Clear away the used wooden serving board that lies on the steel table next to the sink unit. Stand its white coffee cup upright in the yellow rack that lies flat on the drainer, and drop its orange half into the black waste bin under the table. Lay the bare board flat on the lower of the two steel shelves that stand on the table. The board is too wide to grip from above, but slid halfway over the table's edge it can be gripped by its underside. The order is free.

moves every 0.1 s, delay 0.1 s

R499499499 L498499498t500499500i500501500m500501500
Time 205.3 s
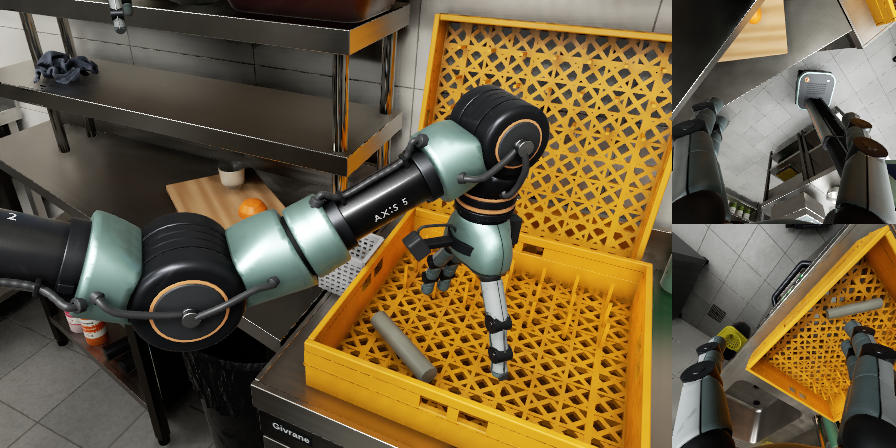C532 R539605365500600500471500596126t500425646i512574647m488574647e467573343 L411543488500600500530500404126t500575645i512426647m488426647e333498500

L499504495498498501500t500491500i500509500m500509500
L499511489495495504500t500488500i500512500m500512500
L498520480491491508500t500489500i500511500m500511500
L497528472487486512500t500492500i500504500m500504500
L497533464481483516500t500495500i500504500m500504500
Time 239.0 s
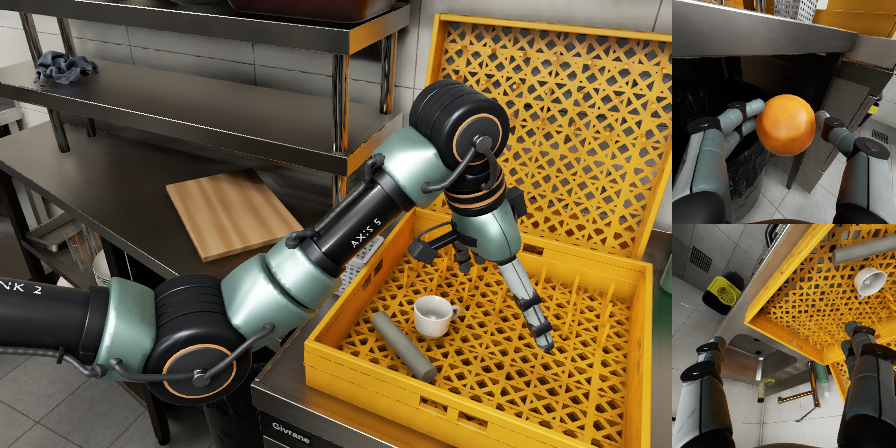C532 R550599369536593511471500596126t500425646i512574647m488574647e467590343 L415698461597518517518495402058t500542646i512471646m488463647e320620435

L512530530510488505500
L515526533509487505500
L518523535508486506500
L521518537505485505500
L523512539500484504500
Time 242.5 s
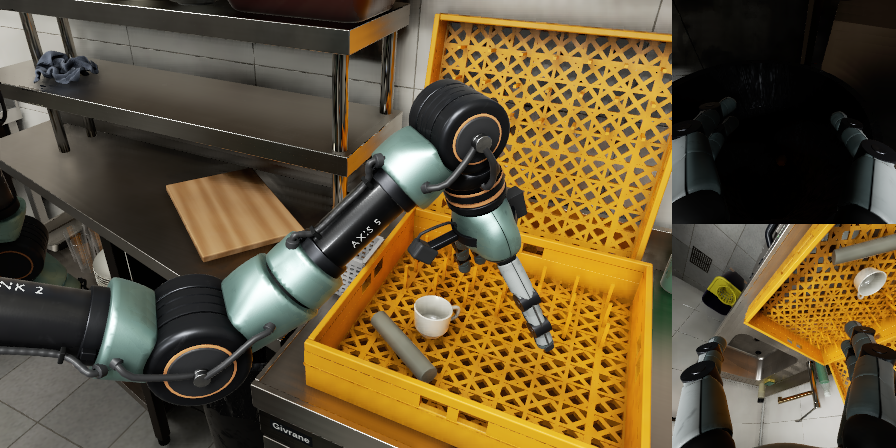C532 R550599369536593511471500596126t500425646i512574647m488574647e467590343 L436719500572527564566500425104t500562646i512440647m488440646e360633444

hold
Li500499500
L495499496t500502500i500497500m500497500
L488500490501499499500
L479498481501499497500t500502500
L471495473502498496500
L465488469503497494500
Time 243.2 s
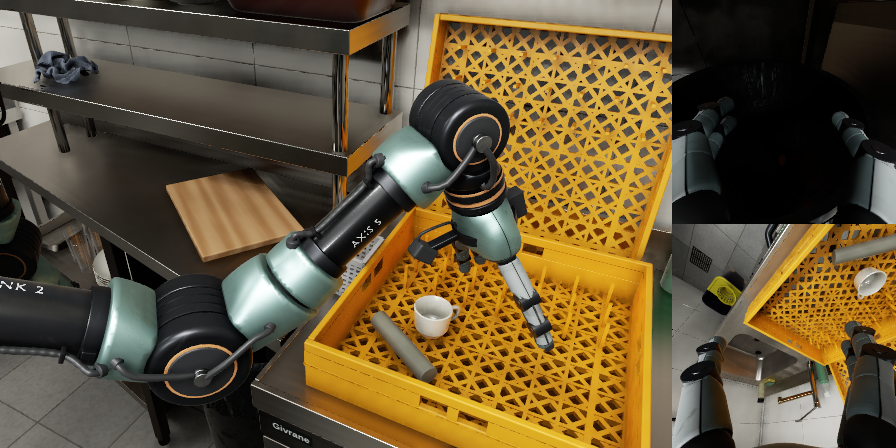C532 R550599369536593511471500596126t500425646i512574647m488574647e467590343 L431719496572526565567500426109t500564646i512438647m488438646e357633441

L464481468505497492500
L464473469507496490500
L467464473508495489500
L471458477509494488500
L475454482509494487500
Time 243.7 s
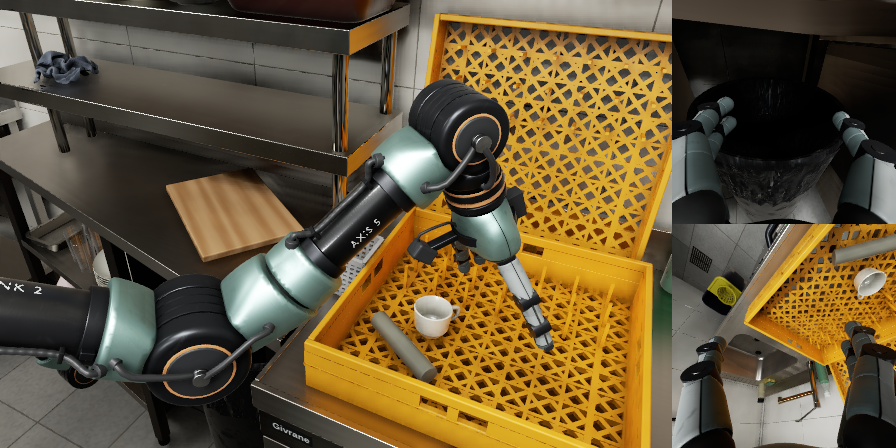C532 R550599369536593511471500596126t500425646i512574647m488574647e467590343 L413707479570509571572496430109t500564646i512438647m488437646e340629428

L480451488510493487500
L483448493511492487500
L490447501510491488500
L497447508509488489500
L505450516507486490500
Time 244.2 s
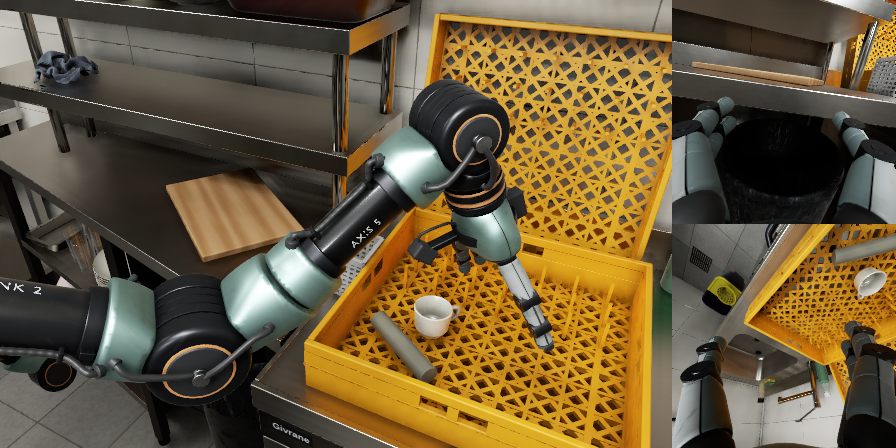C532 R550599369536593511471500596126t500425646i512574647m488574647e467590343 L402682474559484579579491439109t500564646i512438647m488437646e328623418

L511452523505485491500
L518457529502485492500
L523463533498485493500
L528468536494487494500
L531475536492489495500
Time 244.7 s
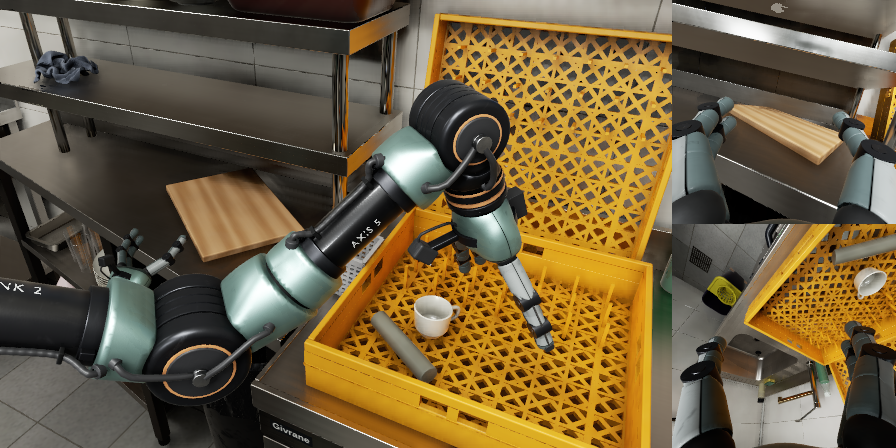C532 R550599369536593511471500596126t500425646i512574647m488574647e467590343 L408656486533470590590482461109t500564646i512438647m488437646e331624417

L535480536490492496500
L537487537488495497500
L538493537487497500500
L539498537487500502500
L539503537488502504500
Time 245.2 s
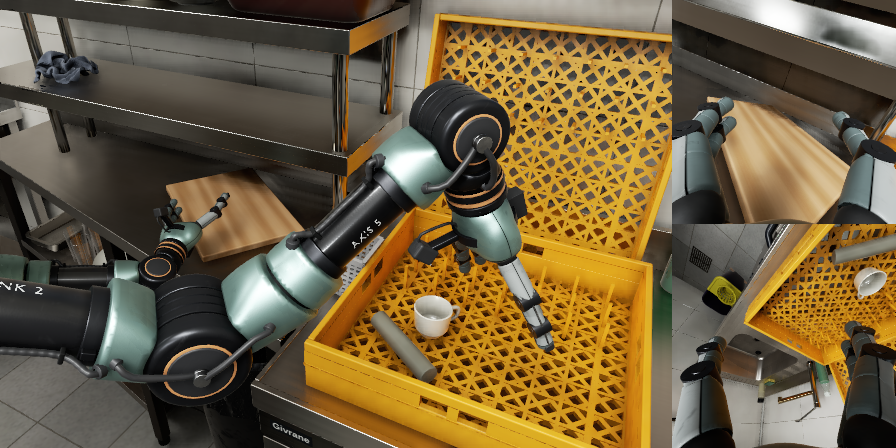C532 R550599369536593511471500596126t500425646i512574647m488574647e467590343 L429646509515488598594470482109t500564646i512438647m488437646e347631429

L539507536488503506500
L539509538488504508500
L537510538490506509500
L537509540491508511500
L535509542493509513500
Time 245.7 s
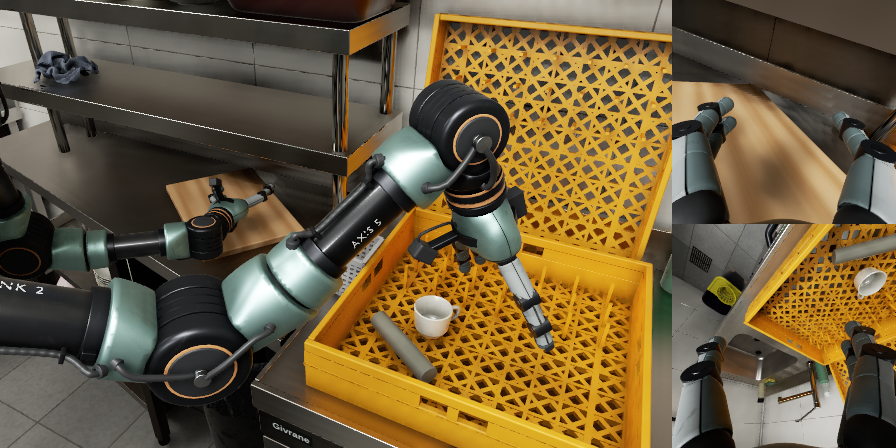C532 R550599369536593511471500596126t500425646i512574647m488574647e467590343 L451651530521510597596478482109t500564646i512438647m488437646e364632448

L533508543495510514500
L530508545496511515500
L527508544496512515500
L523510542495512513500
L518511537494511509500
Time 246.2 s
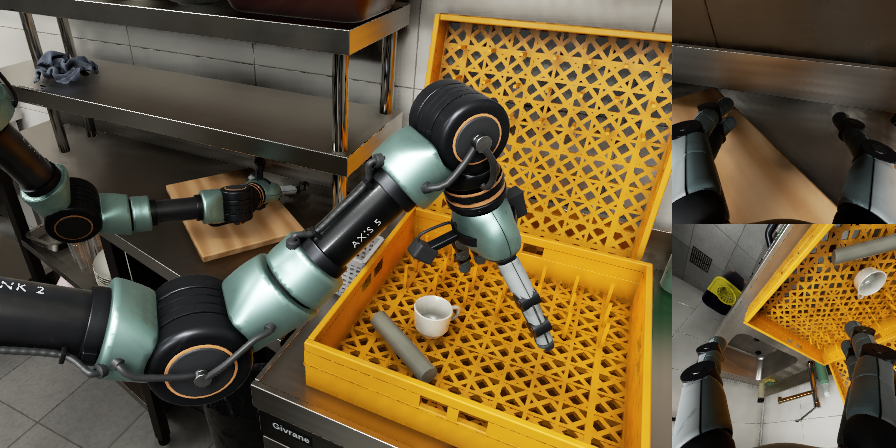C532 R550599369536593511471500596126t500425646i512574647m488574647e467591343 L470656554534526590594501465109t500564646i512438647m488437646e379625468

L514511532493510506500
L509509524493507503500
L504505514494504501500
L502502507
L500499502499501500500
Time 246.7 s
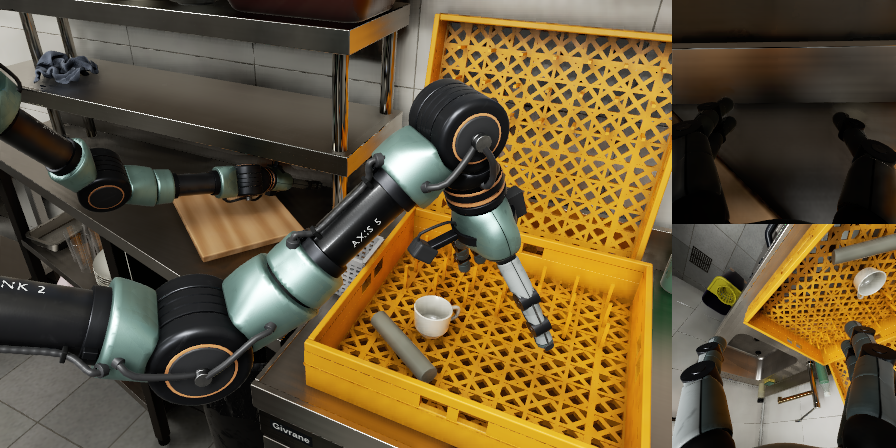C532 R550599369536593511471500596126t500425646i512574647m488574647e467591343 L477662569543539582587506451109t500564646i512438647m488437646e389616478

hold
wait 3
L499499498
hold
L498498498
hold
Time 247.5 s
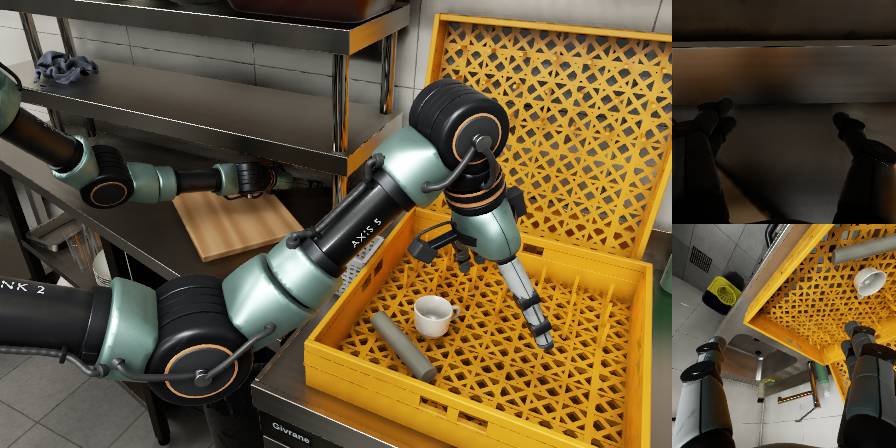C532 R550599369536593511471500596126t500425646i512574647m488574647e467591343 L478663571544540580586505450109t500564646i512438647m488437646e390615479

hold
hold
L499501499498500501500
L500504499497500502500
L500508499495500502500
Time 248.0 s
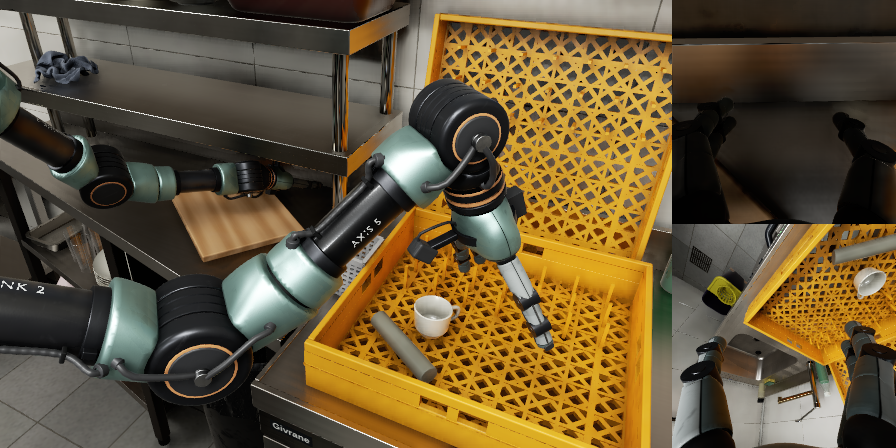C532 R550599369536593511471500596126t500425646i512574647m488574647e467591343 L477663571544542579586505450109t500564646i512438647m488437646e390615479

L500511499494500503500
L499509500494500503500
L499506499496500502500
L496502498498500501500
L492499495
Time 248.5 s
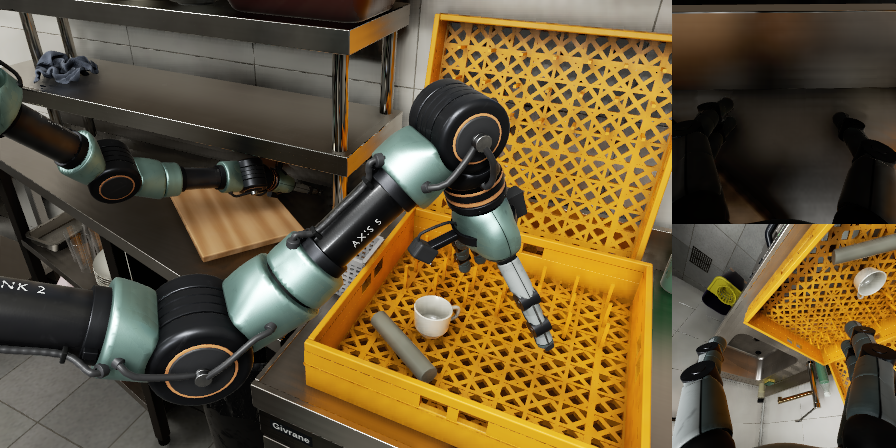C532 R550599369536593511471500596126t500425646i512574647m488574647e467591343 L478669571542551576586505450109t500564646i512438647m488437646e393613480

L486498494500499500500
L481498493500498500500
L476498492500497500500m500499500
L471500491500495500500
L468501491500494500500
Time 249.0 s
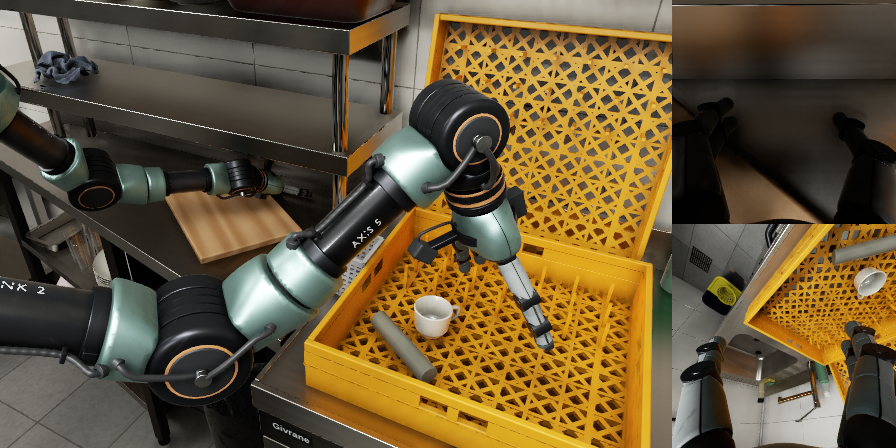C532 R550599369536593511471500596126t500425646i512574647m488574647e467591343 L469668568539551577588505452109t500564646i512438647m488439647e383617480

L469501491500494500500m500497500
L469501491500494499500
L469501490500494499500
L469501490499494500500m500497499
L469501489499493500500
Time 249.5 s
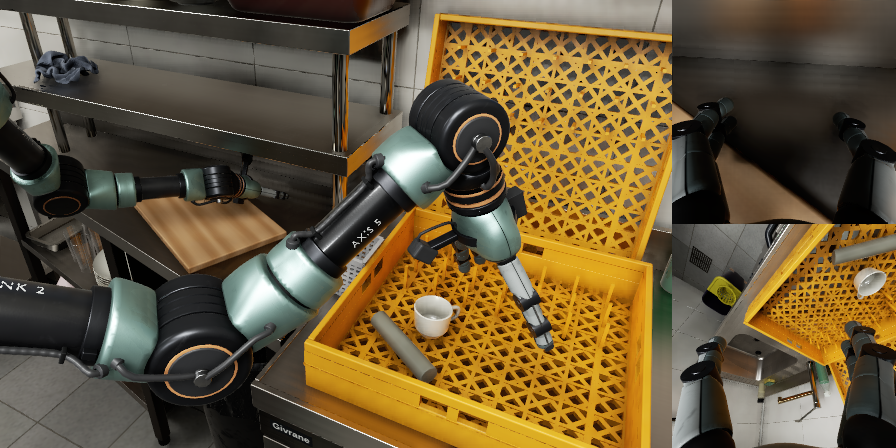C532 R550599369536593511471500596126t500425646i512574647m488574647e467591343 L454668564532551580592505460109t500564646i512438647m488438647e367621479

L469501488500493499500
L469500488500494499500m500497499
L469501488500494499500
L471501487500493499500
L470501486500493500500m500497499
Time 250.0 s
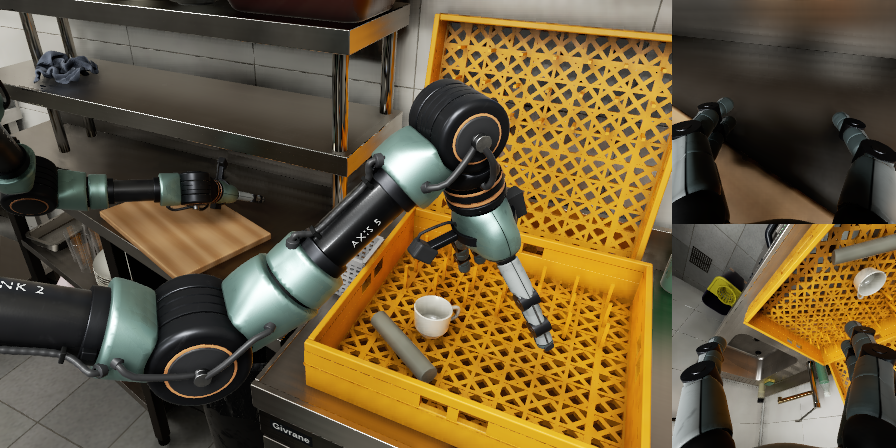C532 R550599369536593511471500596126t500425646i512574647m488574647e467590343 L437668557523551583596505471110t500564646i512438647m488437647e353620479

L471501486500494500500
L471501485500494499500
L471500485500493499500
L472500485500493499500m500498499
L475500486500493499500
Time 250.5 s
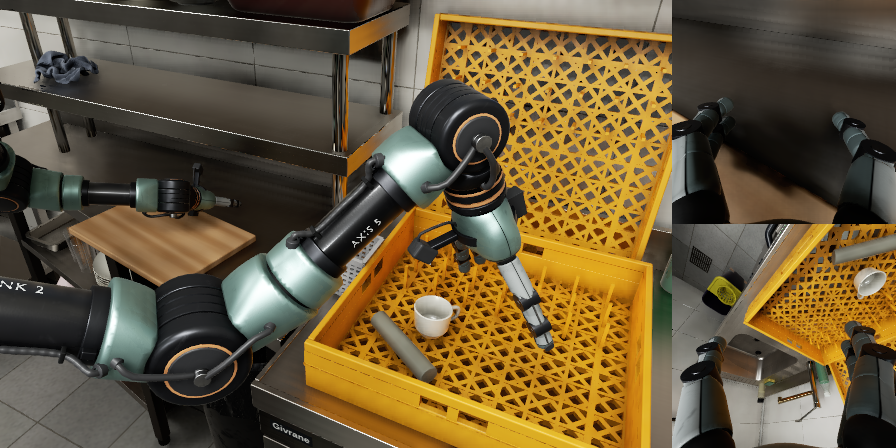C532 R550599369536593511471500596126t500425646i512574647m488574647e467590343 L424668551514551585598505480110t500564646i512438647m488436647e342618478

L481500489500494499500
L487500493500495499500
L492500496m500499500
hold
hold
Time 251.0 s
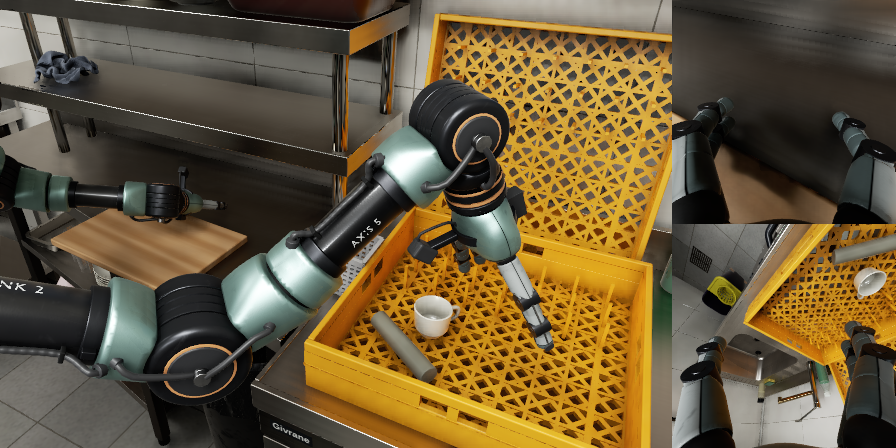C532 R550599369536593511471500596126t500425646i512574647m488574647e467590343 L415668546508551585599505488110t500564646i512438647m488436646e336616476

L497493498503500501500
L496486497507501502500m500499500
L492481492512501505500m500501500
L487479486516502509500t500496500i500504500m500505500
L479478477519502514500t500488500i500511500m500513500
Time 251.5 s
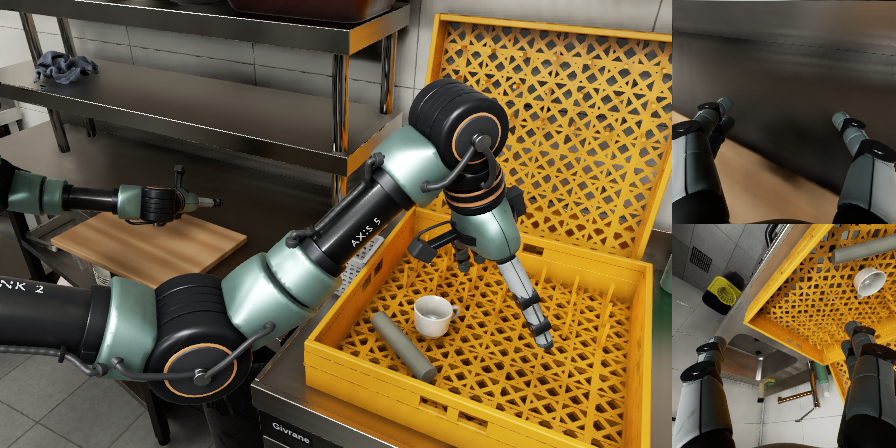C532 R550599369536593511471500596126t500425646i512574647m488574647e467590343 L412662544506541591598512488110t500564646i512438647m488436646e334617474

L472479469520502517500i500511500m500513500
L467480463520501518500t500492500i500511500m500513500
L465481461520500518500t500495500i500511500m500513500
L465483460519500519500t500496500i500512500m500512500
L465485459518500520500t500494500i500510500m500505500
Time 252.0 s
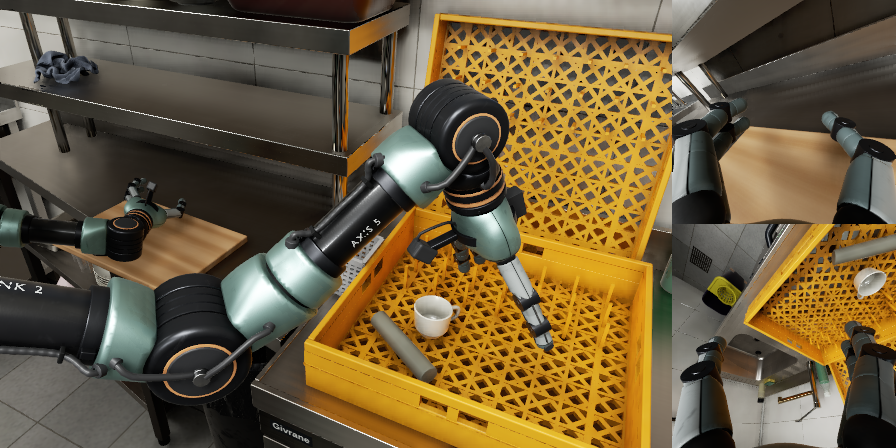C532 R550599369536593511471500596126t500425646i512574647m488574647e467590343 L397651527501508600589546495079t500551646i512454647m488456646e324620455

L465488458517499520500t500492500i500505500m500504500
L467492458516499520500t500491500i500503500
L467496456515500521500t500501500i500502500
L468500456513502521500t500496499i500507499m500507499
L470505455511503521500t500499500i500501500m500501500
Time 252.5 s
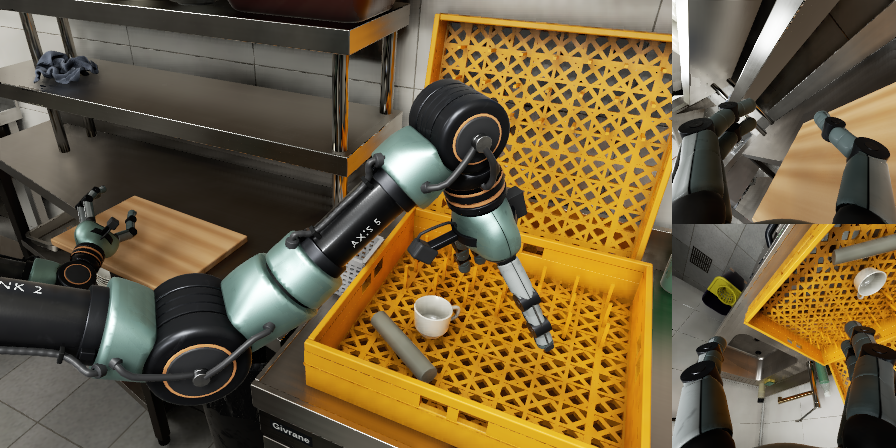C532 R550599369536593511471500596126t500425646i512574647m488574647e467590343 L380646506503482598568573512064t500543646i512462647m488461646e313615430

L472509455510504522500t500492499i500504499m500504500
L476514456507506523500t500497500i500497500m500498501
L481519458504508523500
L490526465499511523500
L498532474495513522500
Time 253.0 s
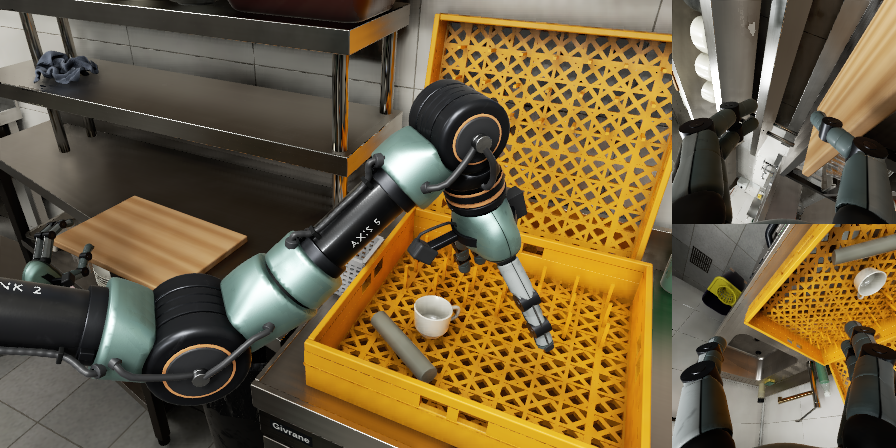C532 R550599369536593511471500596126t500425646i512574647m488574647e467590343 L367652482523472593534592519058t500539645i512463646m488463647e307606412

L504534484493513519500
L508533492491513517500
L508526498492511513500
L506518500494508509500
L503508500497504504500
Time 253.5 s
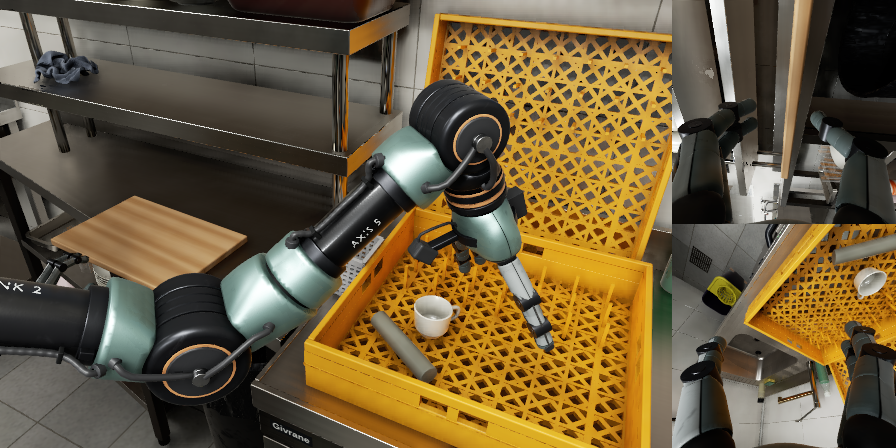C532 R550599369536593511471500596126t500425646i512574647m488574647e467590343 L370670473551497586502600502059t500539645i512462646m488463647e305602412

hold
hold
hold
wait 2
L500500501
L500500502
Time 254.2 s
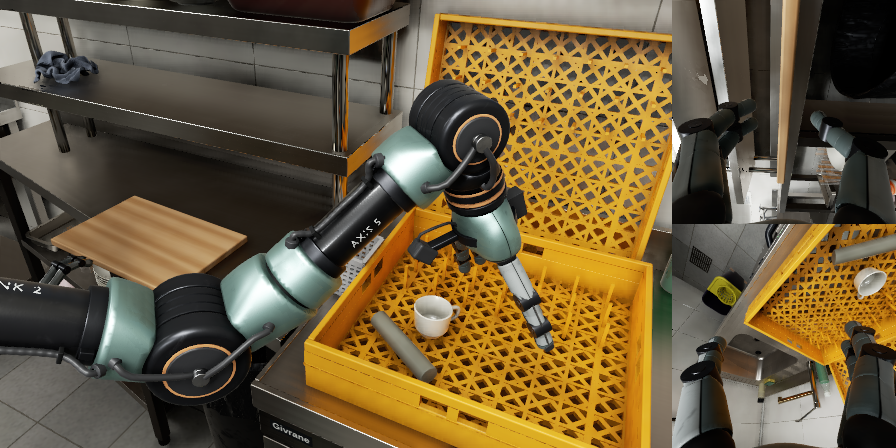C532 R550599369536593511471500596126t500425646i512574647m488574647e467590343 L371672473553500585500600500059t500539645i512462646m488463647e304602413

hold
L499500500
hold
hold
L502499504
L505499510
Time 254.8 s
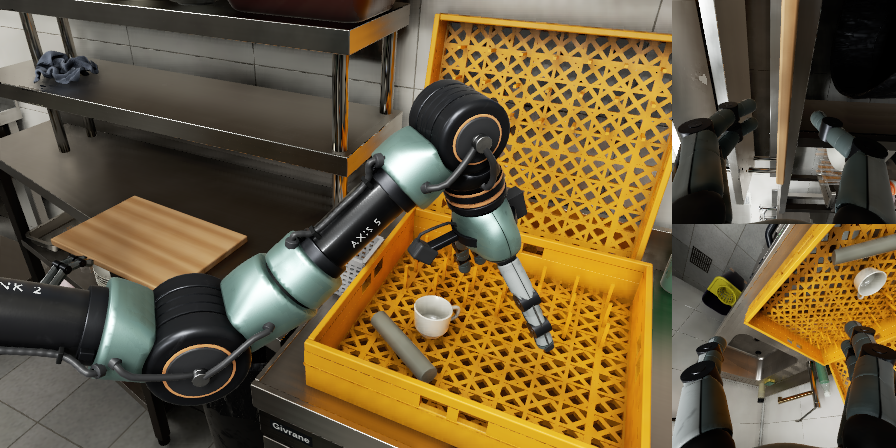C532 R550599369536593511471500596126t500425646i512574647m488574647e467590343 L371672474553500585500600500059t500539645i512462646m488463647e304602413

L510499516
L513500521
L515500525
L515499526
L515499525
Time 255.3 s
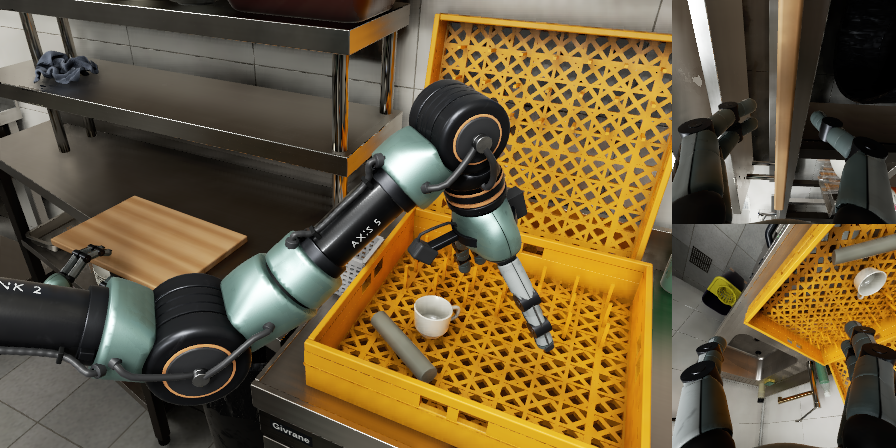C532 R550599369536593511471500596126t500425646i512574647m488574647e467590343 L378672485553499585500600501059t500539645i512462646m488463647e305606421

L514499523
L512499520
L510499517t500496500i500504500m500504500
L506500511t500495500i500505500m500505500
L503499506t500495500m500505500
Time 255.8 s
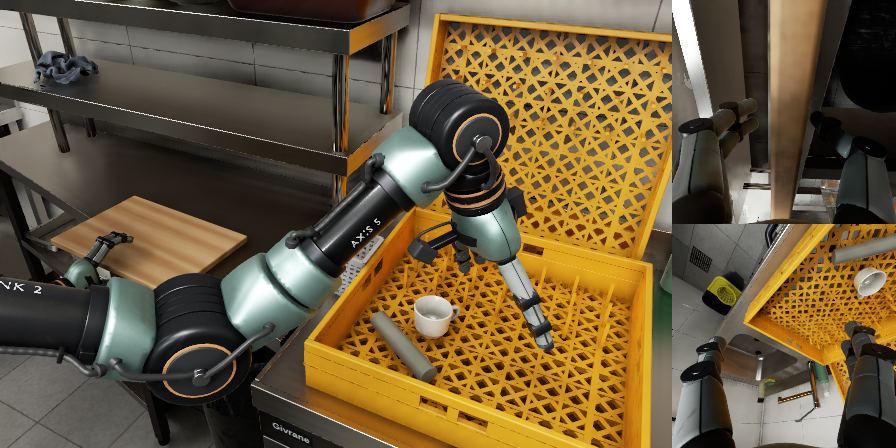C532 R550599369536593511471500596126t500425646i512574647m488574647e467590343 L385672496553499585500600501056t500537645i512464646m488464647e307610431

L501499502t500495500i500505500m500505500
L500499500t500495500i500505500m500505500
Lt500495500i500505500m500506500
Lt500495500i500505500m500506500
Lt500495500i500505500m500506500
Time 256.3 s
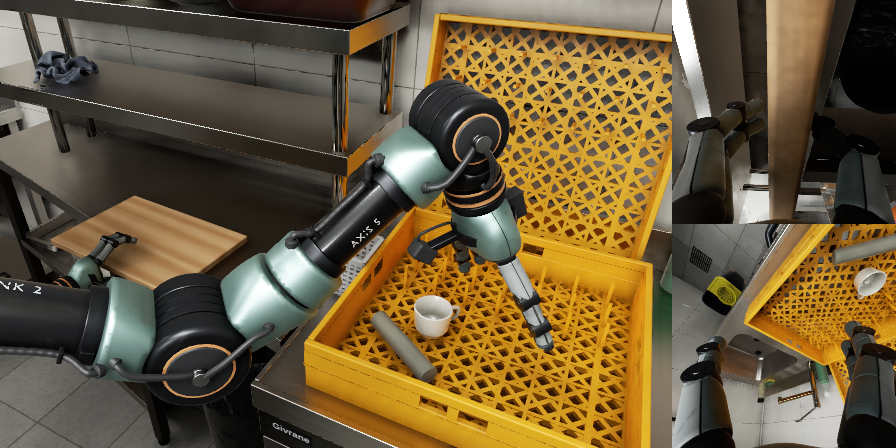C532 R550599369536593511471500596126t500425646i512574647m488574647e467590343 L386672498553500585500600500041t500530645i512471646m488472647e308610432

Lt500495500i500505500m500506500
Lt500495500i500505500m500506500
Lt500495500i500505500m500506500
L499498499501500499500t500495500i500505500m500506500
L499498499503500498500t500495500i500504500m500506500
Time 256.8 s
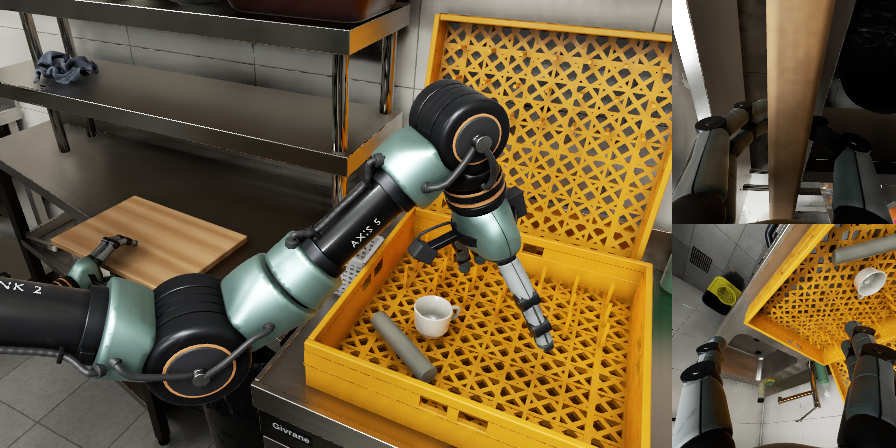C532 R550599369536593511471500596126t500425646i512574647m488574647e467590343 L386672498553499585500600501025t500522645i512478646m488481647e308610432

L499497500505500497500t500495500i500504500m500506499
L500495500506500496500t500499500i500505500m500506499
L500494500508500495500t500500499m500506500
L500493500509500495500t500499499i500505500
L499491499508500495500i500505500m500505500
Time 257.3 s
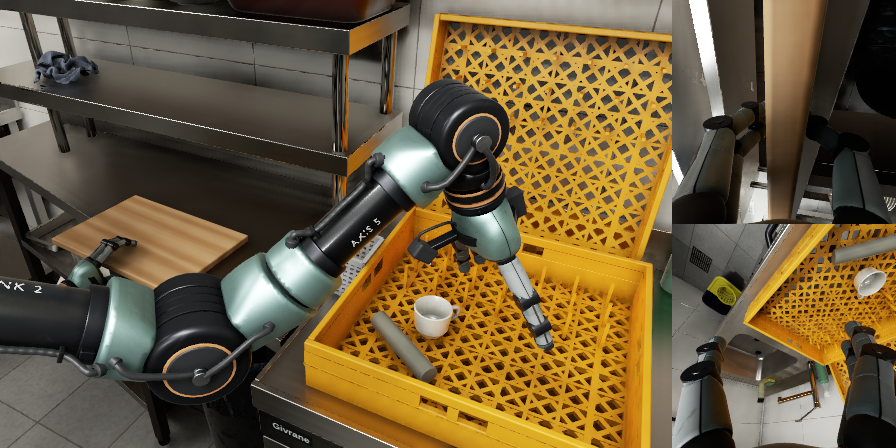C532 R550599369536593511471500596126t500425646i512574647m488574647e467590343 L386671498553488584506599510020t500523647i512484646m488488646e311613432

L500489499506500496500t500497499i500505500m500505500
L500486499504500497500i500505500m500505500
L500483500503500498500t500497499i500505500
L499484500502500499500t500497499i500505500m500501500
L499487499i500505500
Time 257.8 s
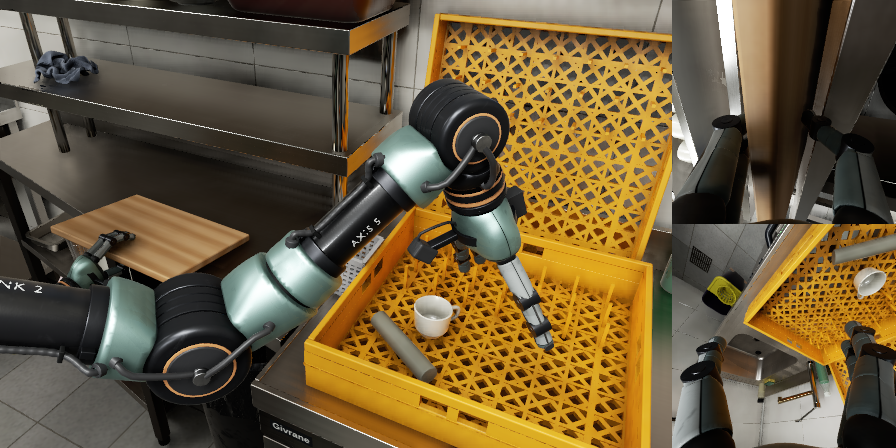C532 R550599369536593511471500596126t500425646i512574647m488574647e467590343 L386664498551477583512597520018t500528647i512492647m488494647e311614433

L499493499t500488497i500504498m500507497
Lt500478493i500509495m500514494
Lt500471489i500514492m500518491
hold
Lt500473490i500513493
hold
L499497498
hold
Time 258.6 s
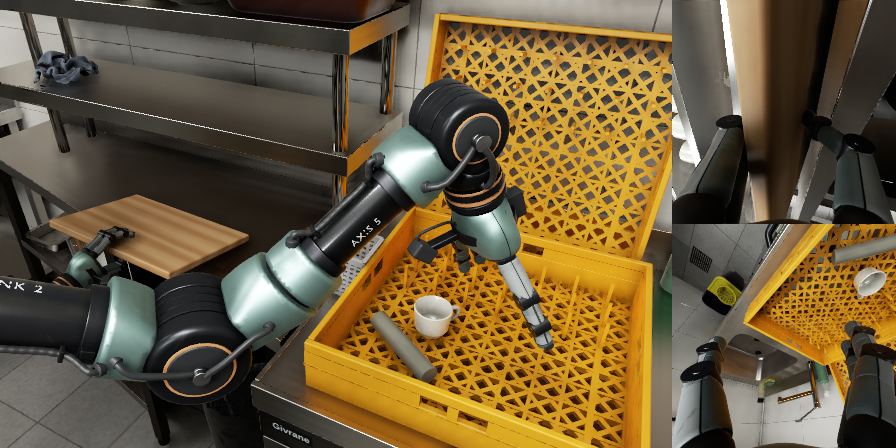C532 R550599369536593511471500596126t500425646i512574647m488574647e467590343 L386662498551477583512597520015t500527646i512495645m488496647e310612433

hold
L500497499502500499500
hold
hold
R499497498 L499495499
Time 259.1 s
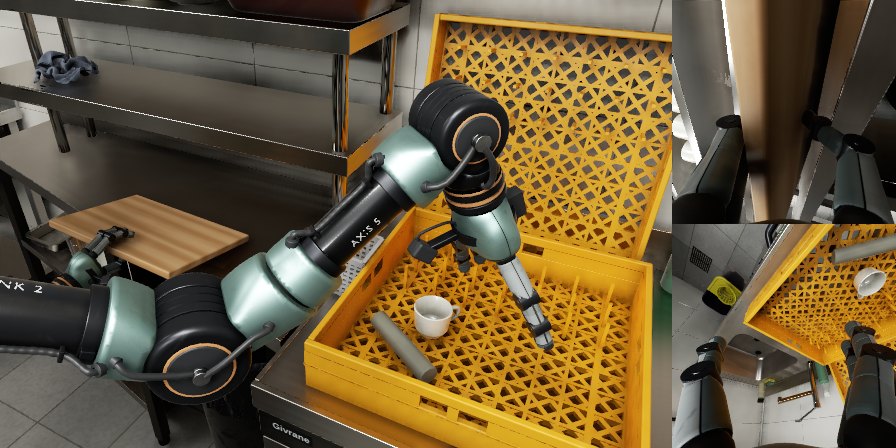C532 R550599369536593511471500596126t500425646i512574647m488574647e467590343 L386662497551476582512597520015t500527646i512495645m488496647e310613433

R499490498e500491499 L499489499e500491500
R499481498e500482500 L500480499e501483500
R498476499e501477500 L500474499e500478500
R498475498e501477500 L499473499e499478501
R499476498e501477500 L499474499e499478501
